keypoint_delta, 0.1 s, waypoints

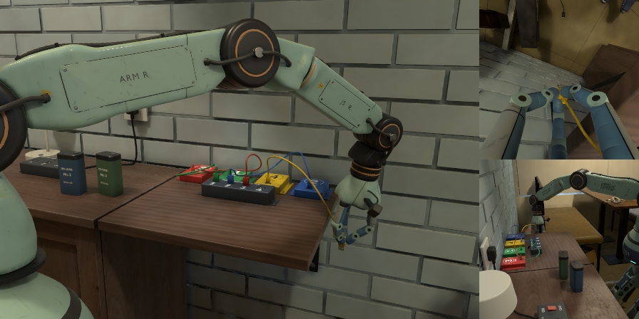R 240 403 841, -15 98 10, -89 -18 42, 3, tips 0 -8 145, 10 5 146, -8 4 146. Base. Camera 1159, 0 26 97, 100 -1 0

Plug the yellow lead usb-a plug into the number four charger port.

R500476498497499501505501498t500504498i492496496m509496495 B499500500
